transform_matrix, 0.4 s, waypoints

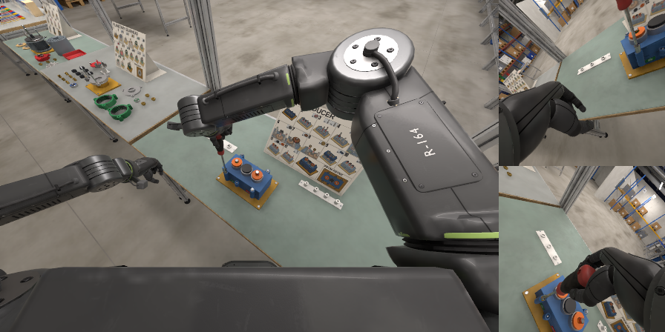R 499 101 1146, 0 0 -100, 97 -22 0, 25, tips 12 20 104, 21 58 106, 5 57 105, -9 35 47, -18 35 43. L 421 323 1043, 0 0 -100, -99 17 0, 10, tips 13 -24 105, 13 -56 106, 5 -37 62, -9 -34 55, -18 -33 50. Base. Head 0 56. Camera 125 2 1552, 56 0 -83, 0 -100 0
right matrix: 0.222 0.975 0.002 0.499 0.975 -0.222 0.000 0.101 0.000 0.002 -1.000 1.146; gripper: 0.025; thumb: 0.012 0.020 0.104; index: 0.021 0.058 0.106; middle: 0.005 0.057 0.105; ring: -0.009 0.035 0.047; little: -0.018 0.035 0.043
left matrix: -0.169 -0.986 -0.002 0.421 -0.986 0.169 0.001 0.323 -0.001 0.002 -1.000 1.043; gripper: 0.010; thumb: 0.013 -0.024 0.105; index: 0.013 -0.056 0.106; middle: 0.005 -0.037 0.062; ring: -0.009 -0.034 0.055; little: -0.018 -0.033 0.050
base: 0.000 0.000 0.000
head: 0.000 0.976

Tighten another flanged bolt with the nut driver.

right matrix: 0.182 0.983 0.001 0.499 0.983 -0.182 -0.003 0.102 -0.003 0.002 -1.000 1.147; gripper: 0.026; thumb: 0.012 0.019 0.104; index: 0.021 0.059 0.106
left matrix: -0.169 -0.986 -0.002 0.421 -0.986 0.169 0.000 0.324 0.000 0.002 -1.000 1.042; thumb: 0.013 -0.023 0.105; index: 0.013 -0.055 0.106; middle: 0.005 -0.036 0.062
head: -0.002 0.976
